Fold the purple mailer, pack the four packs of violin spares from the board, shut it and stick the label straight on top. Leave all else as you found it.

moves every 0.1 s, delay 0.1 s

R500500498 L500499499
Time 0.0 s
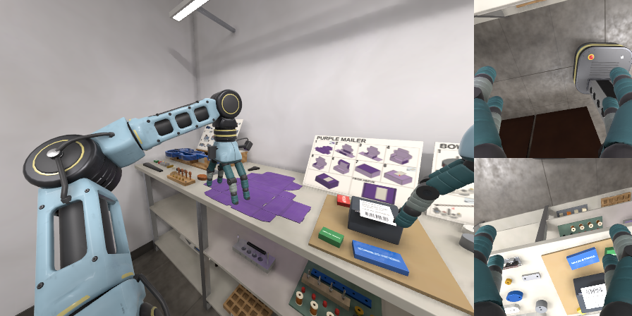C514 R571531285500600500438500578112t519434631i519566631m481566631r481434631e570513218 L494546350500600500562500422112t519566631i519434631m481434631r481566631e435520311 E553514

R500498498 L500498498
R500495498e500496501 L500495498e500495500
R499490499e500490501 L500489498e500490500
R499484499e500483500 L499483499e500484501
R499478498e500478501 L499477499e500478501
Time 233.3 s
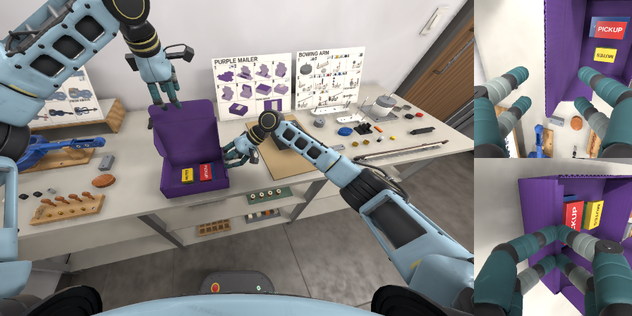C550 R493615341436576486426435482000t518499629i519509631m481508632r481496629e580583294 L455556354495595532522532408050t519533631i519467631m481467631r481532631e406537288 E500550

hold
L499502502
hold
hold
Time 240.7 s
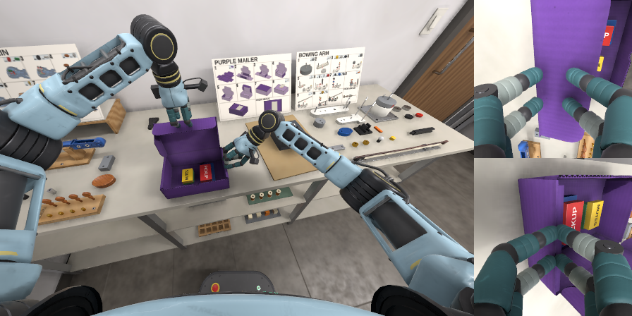C550 R493615341436576486426435482000t518499629i519509631m481509632r481496629e580583294 L459576351497599516522516404022t518520629i519482629m481482629r481518629e410545292 E500550

L498493511t500512502r500510502
Lt500508502r500505501
hold
Lt500501500
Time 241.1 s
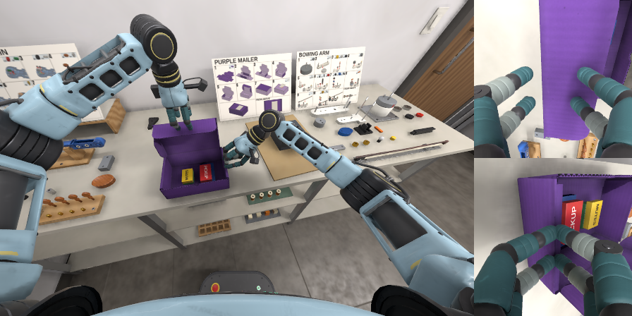C550 R493615341436576486427435482000t518498629i519508631m481507632r481495629e581583293 L459575352497599516522517404045t518533632i519472631m481472631r481528631e410545291 E500550

Lt500502500i500499500m500499500
R500504499 L501506490499500500500t500496499i500505499m500504499r500495499
R500506499500500499500 L504515478498500500500t500493498i500510498m500510498r500490498
R500508499499500498500 L506523467496500499500t500491498i500512497m500512497r500488497
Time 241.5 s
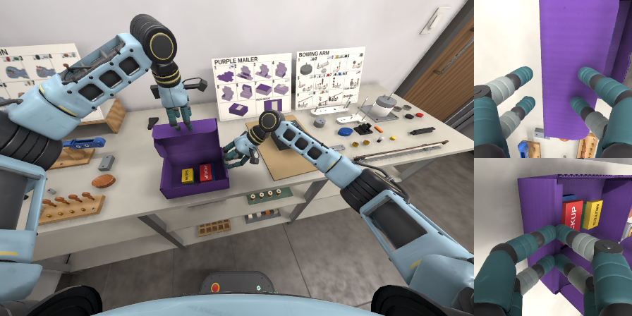C550 R493615341436576486427435482000t518497630i519509631m481507632r481495629e581583293 L459576351497599516522516404043t518532631i519473631m481473630r481527631e409545291 E500550

R500510499 L507528461495500499500t500499500i500495501m500496501r500505501
R500511499 L506529463t500503501m500491502
R500511499499500498500 L505534468497500500500t500503501i500488503m500488503r500511502e487513491
L504541476500499501500t500503500i500485503m500485503r500510501
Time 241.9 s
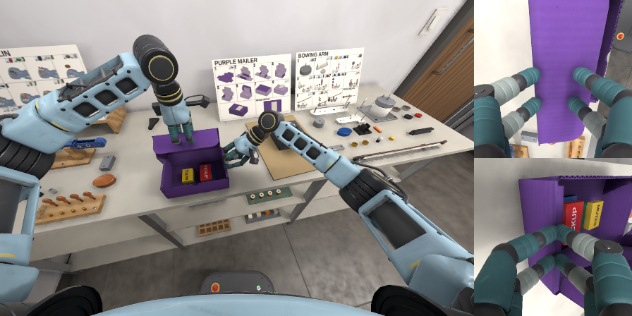C550 R493616342436576486426435482000t518498629i519509631m481508632r481495629e580583295 L461582340497599515522515404033t518529631i519480628m481480628r481527631e404549290 E500550

L503545482502499501500t500502500i500482504m500483504r500504500
L503539485506500501500i500490502r500501500
L504530483511500502500i500499500m500496501
L503527485512500503500t500499501i500504500m500503500r500497500
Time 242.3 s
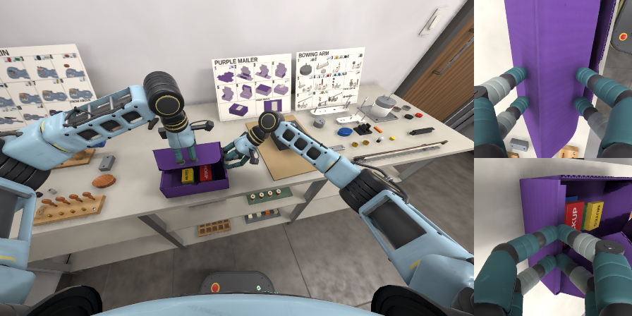C550 R493616341436576486426435482000t518498629i519510631m481509632r481496629e580583294 L463595333496598519522519404050t518531631i519465632m481464631r481532631e401554286 E500550

Ri500490496 L502523489511500502500t500497500i500508499m500509499r500494499
L501521492508500502500t500498500i500503500m500504500r500498500
L501520494505500501500t500499499i500498500m500498500r500501500
L501520496501500500500t500502499i500494500m500494500r500504500
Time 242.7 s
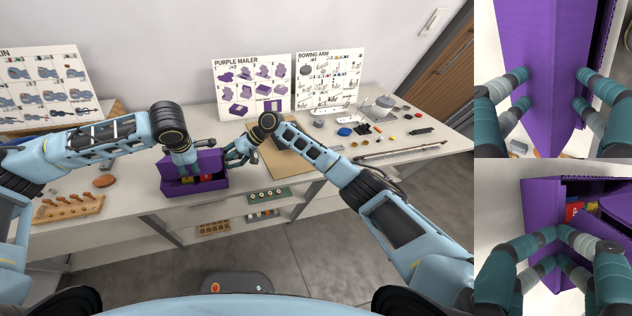C550 R493616342436576486426435482000t518498630i519510631m481510632r481496629e580583294 L464602329493595531522532408046t518531631i519468631m481468631r481530631e398557283 E500550

L500520499498500499500t500499499i500498500m500498500r500501500
L501517498495500499500t500501500i500498500m500498500r500502500
L501513494493500499500t500502500i500497500m500497500r500503500
L502510489492500499500t500510500i500490500m500490500r500511500
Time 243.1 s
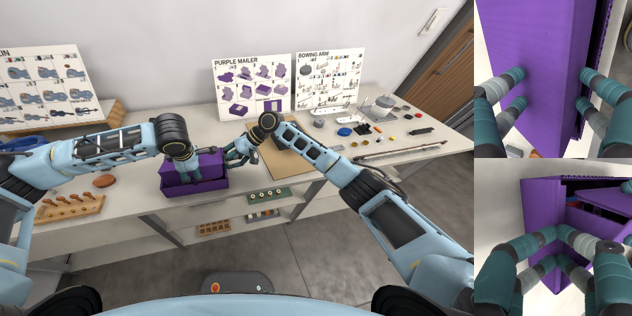C550 R493616342436576486426435482000t518498630i519510631m481509632r481496629e580583294 L464608328493595529522530407053t518533631i519464631m481463631r481533631e398560283 E500550

L502509487492500498500t500506500i500494500m500494500r500507500
L503510487492500498500t500510501i500489500m500488500r500509500
L502512488493500498500t500505501i500491500m500491500r500504500
L502513491t500503500m500493499
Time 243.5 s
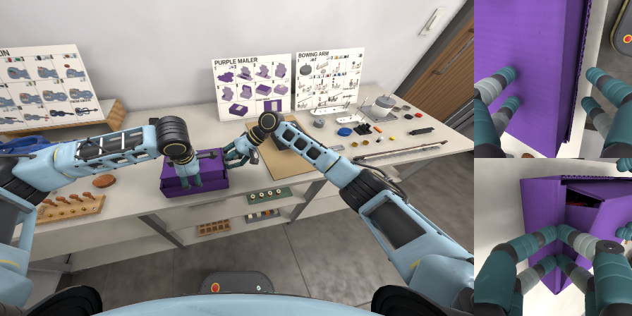C550 R493616341436576486426435482000t518498630i519510631m481510632r481496629e580583294 L465611324495598521522522405074t518543631i519453631m481452631r481542631e398561282 E500550

L501513494497500499500e501501500
L501513497498500500500i500500499m500500499
L500512499i500502500m500502500
L500512499i500504500m500504501
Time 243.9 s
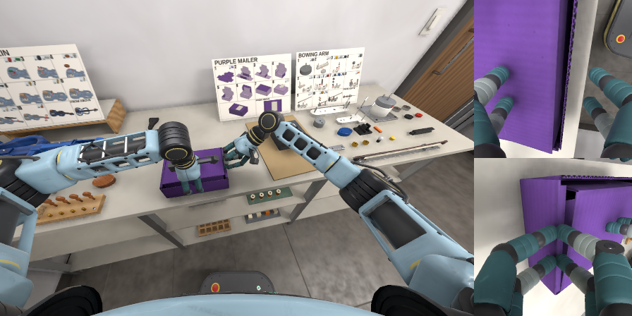C550 R493616341436576486426435482000t518498630i519510631m481510632r481496629e580583294 L465614322496598518522519404080t518544631i519448631m481447630r481543631e398562282 E500550

L500512499i500505501m500505501
L500510499i500506501m500505501
Lt500497500m500505501r500498500
L500506500t500488500i500515501m500514501r500488500
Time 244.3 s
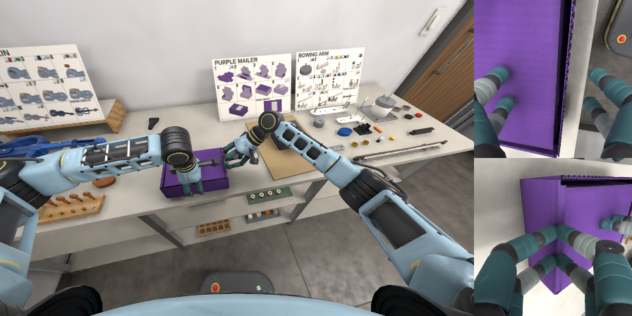C550 R493616342436576486426435482000t518498630i519510631m481509632r481496629e580583294 L465617322496598519522519405080t518544631i519448630m481447630r481543631e398563282 E500550

Lt500487500i500515501
Lt500494500r500490500
Lt500496500i500514501m500514501
Lt500498500i500514501m500514501
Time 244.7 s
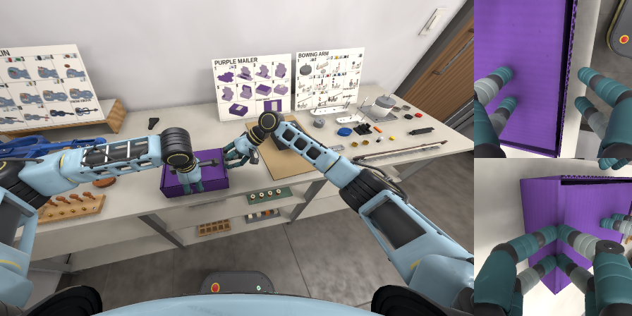C550 R493616342436576486426435482000t518498630i519510631m481510632r481496629e580583294 L465617322495598520523521405066t518533631i519451630m481451630r481533631e397563282 E500550

Li500514501m500514501
Li500514501r500499500
Lm500513501
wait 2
Lt500497500i500506501m500506501r500495499
Lt500494499i500511500m500511500r500490498
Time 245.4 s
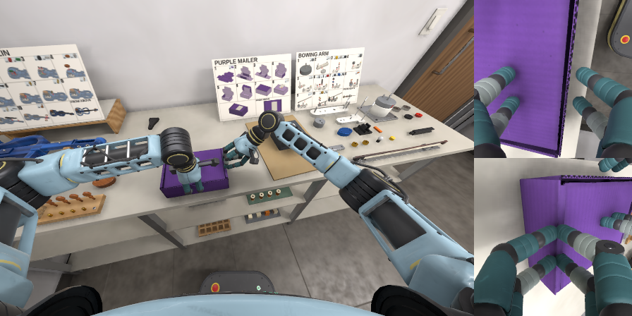C550 R493616342436576486426435482000t518498630i519510631m481510632r481496629e580583294 L465617322495598521523521405061t518531631i519454631m481454631r481531631e397563282 E500550

Lt500491498i500517500m500517500r500486497
Li500519499m500519499
Lt500493499i500519500m500519500r500490498
Li500520499m500520499
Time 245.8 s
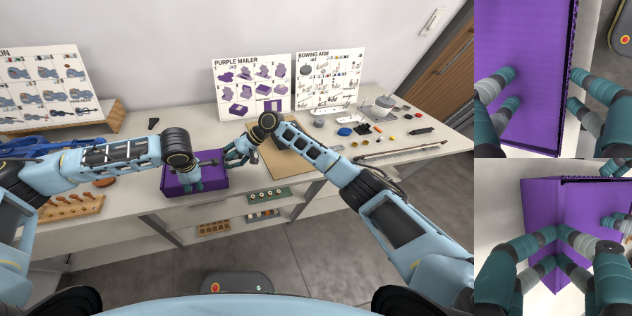C550 R493616342436576486426435482000t518498630i519510631m481510632r481496629e580583294 L465617322495598521523521405054t518524630i519454630m481454631r481522630e397563282 E500550

hold
Li500517500m500516500r500494499
Lt500499500i500513500m500513500r500498500
Lt500501500i500511500m500510500r500499500
Lt500501501i500509501m500509501r500501501
Lt500502501i500508501m500508501
Li500507501m500507501r500502501
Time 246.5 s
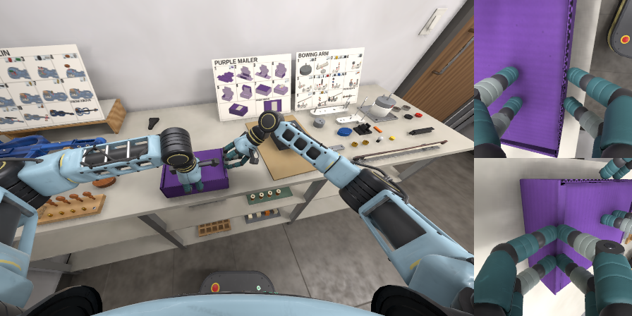C550 R493616342436576486426435482000t518498630i519510631m481510632r481496629e580583294 L465617322495598521522521405049t518522630i519457630m481457630r481520631e397563282 E500550

Lt500509501i500514501m500514501r500510501
Li500517500m500517500r500510500
R500501501500500500500 L500501501500500500500i500519500m500519500
Li500521500m500521500
Li500521499m500521499
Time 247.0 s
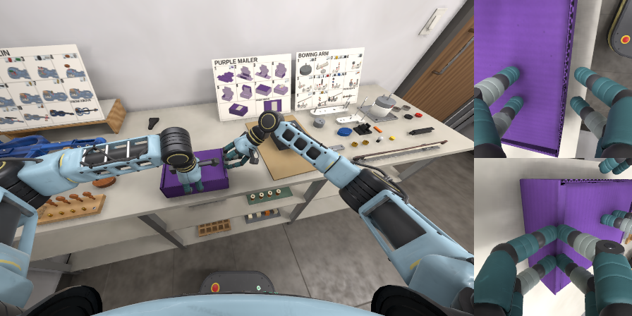C550 R493616342436576486426435482000t518498630i519510631m481509632r481496629e580583294 L465616322495598522523522405055t518530631i519459631m481459631r481529631e397563282 E500550

Li500518498m500518498
Lm500516498
Li500512498
R500505500499500498500 L500507496494501499500i500509498m500510498
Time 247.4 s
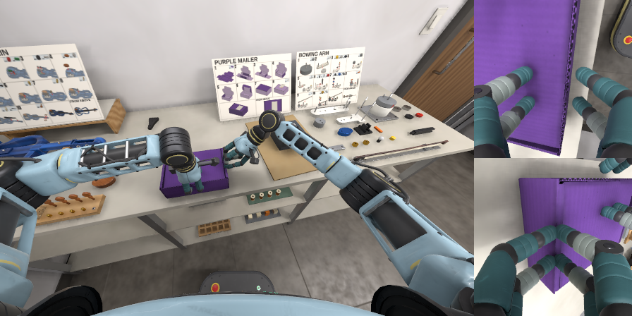C550 R493615341436575486427434482000t518497630i519509631m481508632r481496629e580583294 L465616322495597523522523405042t518531631i519473631m481472631r481530631e397562281 E500550

R501509499 L500510494491501498500i500507499
R501509499499500497500 Li500505499m500508498
L500511495493500499500i500505500
Lm500509499
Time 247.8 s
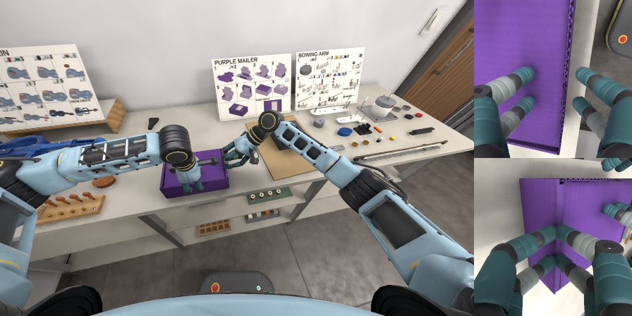C550 R493616341436576486426435482000t518497630i519509631m481509632r481496629e580583294 L465616322496598519522519404042t518531631i519473631m481471631r481531631e397562281 E500550

Li500506500
R500509500 L500511498i500505500
hold
Lt500503500i500501501m500506500r500503500
L499506499t500507500i500495501m500500501r500508500
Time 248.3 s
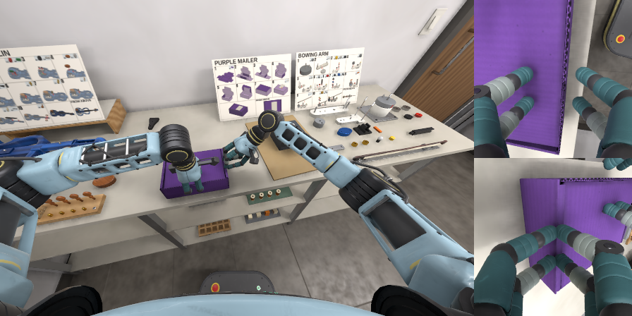C550 R493616342437576486426435482000t518497630i519510631m481509632r481496629e580583295 L466616322496598518522519404043t518531631i519472630m481471631r481531631e397562282 E500550

R500508501 L499498499t500507500i500493501m500498501r500507500
R503498501t500501500i500492497m500490496r500501500 L497483499496504500500i500492501m500497501
R508486502499501498500t500497501i500496499m500495498r500497501 L495466499496508500500t500501500i500492501r500501500
R522478503501509499500t500489501i500504499m500504499r500490502 L493461496497518500500i500496500m500496500
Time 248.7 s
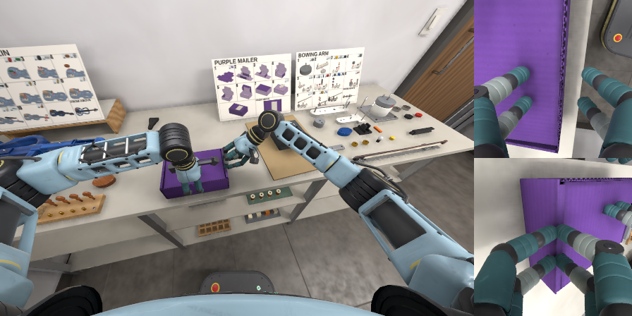C550 R493615341437576486426435482000t518497630i519510631m481509632r481496629e580583294 L465614321496599516521516404054t518537631i519467631m481468631r481537631e397562282 E500550

R538474503504518501500t500494501i500501500m500502500r500495502 L492468492496529501500t500499500i500499500
R555478504508530503500t500490501i500507500m500508500r500491501 L490477489496537501500
R566484505510537504500t500496500i500503500m500504500r500496500 L489483488496541501500t500499500i500501500r500499501
R571488507511542506500t500494500i500506500m500507500r500493500 L487487489496542501500t500499500r500499500
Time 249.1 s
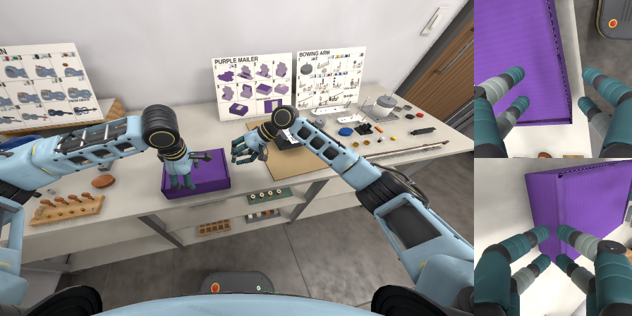C550 R501609342436577495424436490005t518489631i519511631m481510631r481490631e592582289 L464604318499599513500513401058t518537631i519463631m481465631r481537631e395557278 E500550

R573491508511543509500t500498500i500503500m500503500r500497500 L486488490497543500500t500498500i500502500m500501500r500498500e488492486
R573491508512543512500t500495500i500505500m500505500r500495500e557486438 L486488490497543500500t500497499i500505499m500506499r500495499e487492485
R573491508513542514500t500497500r500497500 L486488489498543499500t500498500i500502500m500501500r500498500e487492484
R574491508515542517500t500496500i500504500m500504500r500496500 L486488488498543499500
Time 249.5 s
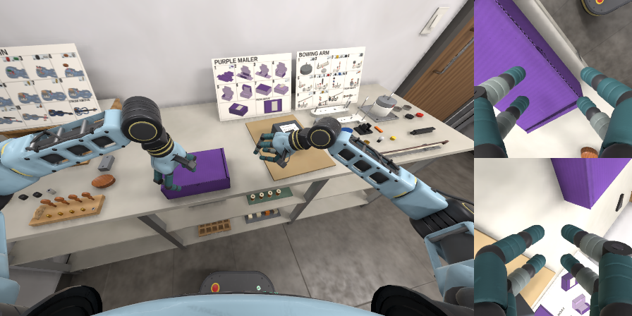C550 R527605347439569539433429520017t518483631i519517631m481517631r481483631e613580271 L459599315505600508449509414054t518535631i519465631m481466631r481535631e390555273 E500550

R575491509516541520500t500497500i500503500m500503500r500497500 L486488489499543498500m500499500
R574492509518539523500t500496500i500504500m500504500r500496500 L486488489500542498500
R570492509520536525500t500498500i500502500m500502500r500498500e506514446 L486489490500541497500t500499500i500501500m500501500r500499500
R559501510518530522500t500498500i500502500m500502500r500498500e491538455 L486489490500541497500
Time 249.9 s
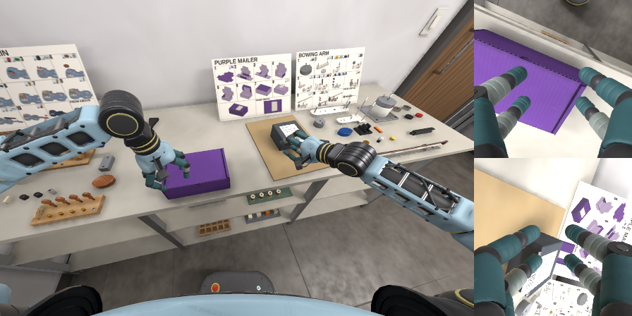C550 R552602353454547575463413532026t518479631i519521631m481521631r481479631e625573252 L454596311510599504415510448052t518534631i519466631m481466631r481534631e386554268 E500550

R545514511513523516500e479552466 L486489490500542497500
R530529514508516509500i500501500r500499500 L489491492501533497500
R515540515 L493495495500520498500
R505536512
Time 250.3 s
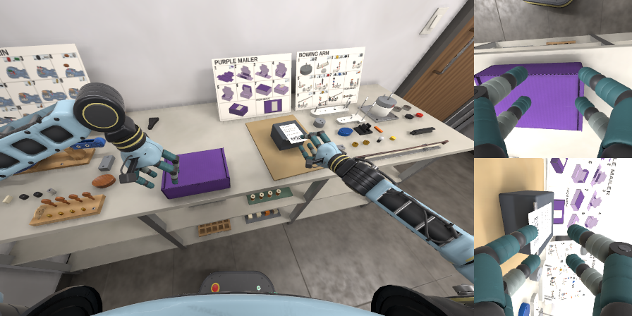C550 R567603357469526591490403524029t518477631i519523631m481523631r481477631e622584240 L450592308514599499401514490051t518533631i519467631m481467631r481533631e383553263 E500550

hold
R500511502
hold
hold
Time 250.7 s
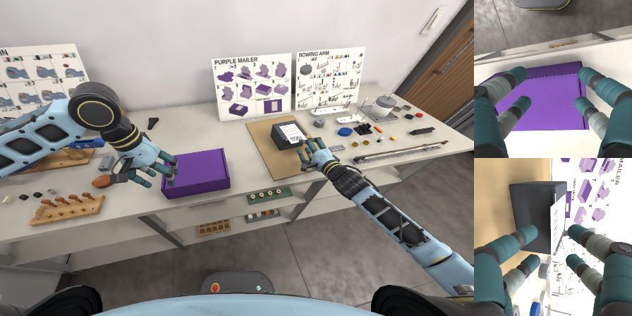C550 R569612360472524593492403523030t518477631i519523631m481523631r481477631e617593240 L449591308515599497401515498051t518533631i519467631m481467631r481533631e383553262 E500550

hold
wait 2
L500499498
hold
hold
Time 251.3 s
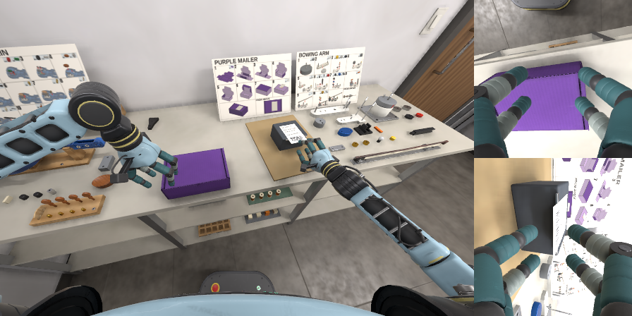C550 R569613360473524593492403523030t518477631i519523631m481523631r481477631e616593240 L450591308515599497401514497051t518533631i519467631m481467631r481533631e383553262 E500550

hold
R499502508t500501500i500499500r500501500
R497504516i500498499m500497499r500502499
R496504520i500499500m500499500r500501500
